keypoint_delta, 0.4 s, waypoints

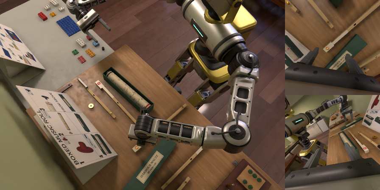R -172 820 753, 71 20 -68, -70 25 -66, 76. L 31 917 254, 0 100 3, 97 0 -23, 86. Base. Camera 1805, 3 89 46, 100 -3 0

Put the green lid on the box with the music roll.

R500499499500501501500502501 L531518421489499465511500521 B500500500
